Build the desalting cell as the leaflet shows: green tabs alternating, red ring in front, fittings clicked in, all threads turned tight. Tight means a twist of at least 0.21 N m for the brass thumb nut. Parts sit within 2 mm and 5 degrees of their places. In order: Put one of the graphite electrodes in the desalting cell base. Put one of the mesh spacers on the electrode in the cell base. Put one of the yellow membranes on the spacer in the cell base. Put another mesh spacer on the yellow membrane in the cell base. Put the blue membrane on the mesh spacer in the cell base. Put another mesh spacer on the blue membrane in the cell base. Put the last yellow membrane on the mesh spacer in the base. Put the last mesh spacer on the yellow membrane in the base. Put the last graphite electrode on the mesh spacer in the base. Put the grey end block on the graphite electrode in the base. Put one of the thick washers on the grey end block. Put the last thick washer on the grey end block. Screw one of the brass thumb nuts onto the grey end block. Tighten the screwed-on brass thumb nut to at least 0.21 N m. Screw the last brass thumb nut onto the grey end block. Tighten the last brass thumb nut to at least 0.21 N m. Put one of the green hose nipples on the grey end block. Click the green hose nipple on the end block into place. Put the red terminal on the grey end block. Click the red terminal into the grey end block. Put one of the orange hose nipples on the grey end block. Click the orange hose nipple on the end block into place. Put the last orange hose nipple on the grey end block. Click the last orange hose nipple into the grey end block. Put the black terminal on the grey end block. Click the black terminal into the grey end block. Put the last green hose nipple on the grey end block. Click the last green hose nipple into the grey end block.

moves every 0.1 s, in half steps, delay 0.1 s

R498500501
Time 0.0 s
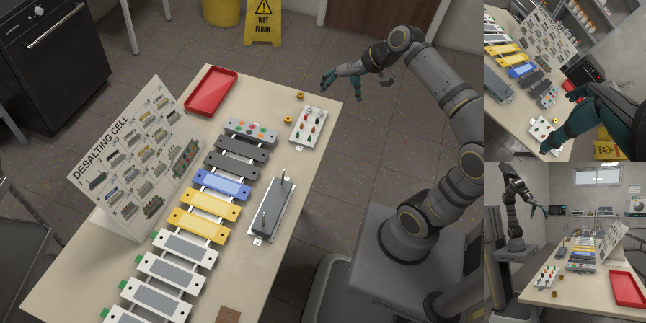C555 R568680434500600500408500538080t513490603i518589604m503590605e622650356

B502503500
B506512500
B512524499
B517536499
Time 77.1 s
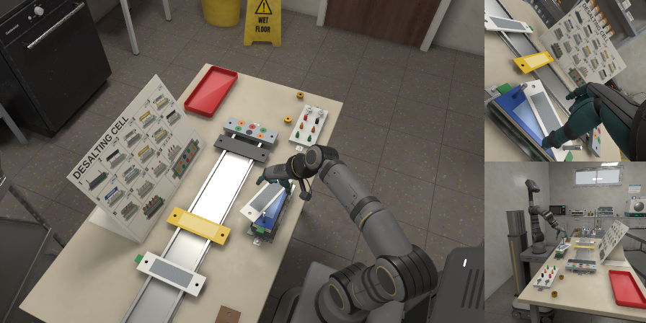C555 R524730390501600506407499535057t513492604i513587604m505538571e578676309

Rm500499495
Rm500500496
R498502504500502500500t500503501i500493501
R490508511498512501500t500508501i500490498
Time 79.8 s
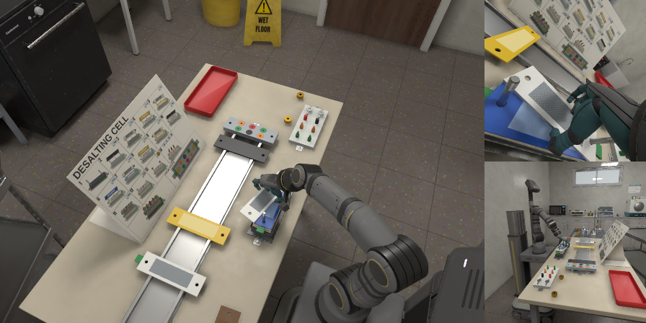C555 R520747394500600500423500564035t513506593i513572594m505536562e575675313

Rt500503502i500495502m500500498
Rt500506502i501491501m500500497
Rt500508501i501489499
Rt500509499i501489497m500500497
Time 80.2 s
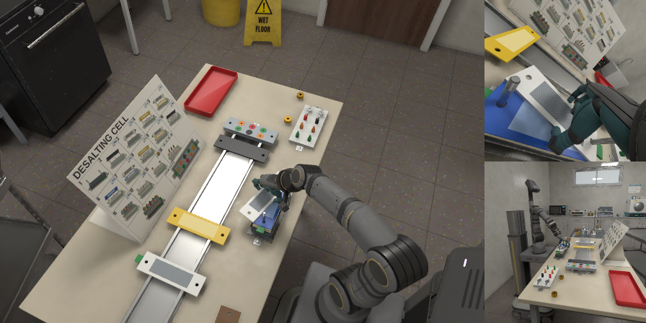C555 R520747394500600500423500564033t513508593i513572595m505537561e575675313

Ri501490497m500500497
hold
Rt500507499i501493499m500500497
Rt500504500i501496500
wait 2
R500496500m500500501
R500490500
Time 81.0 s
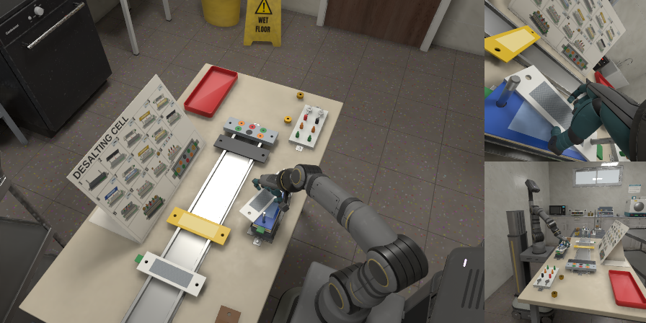C555 R520748394500600500423500564033t513507593i513571594m505537555e575675313

R499484503
R499480503t500505499i500496499m500500501
R498478501i500496499
R500476500t500505499
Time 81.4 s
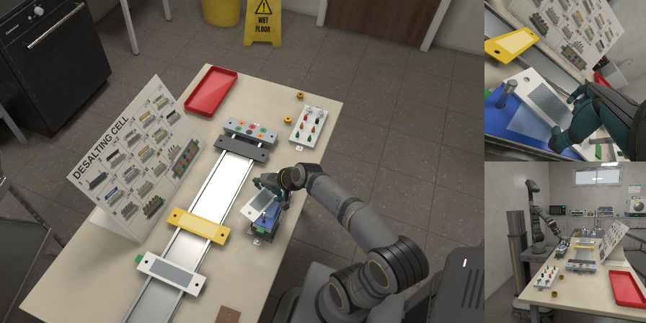C555 R520746394500600500423500564031t513509593i513569594m505537556e575675313

R500476500t500505499i501494499m500501499e494500490
R498476501t500506499m500501498
R498476501t500507499i501493498
R498478501
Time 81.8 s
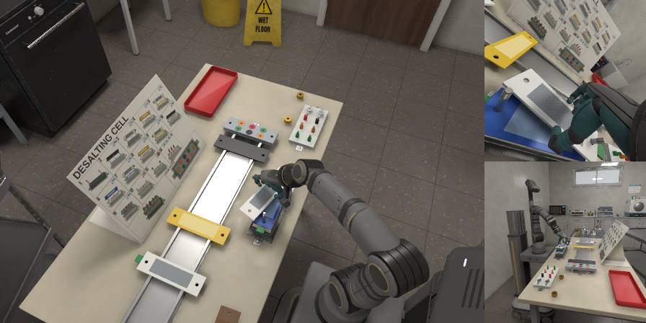C555 R520741394500600500423500564032t513509593i513570593m505537556e574675311

Rt500508499i501492498m500500498
R499492503
hold
hold
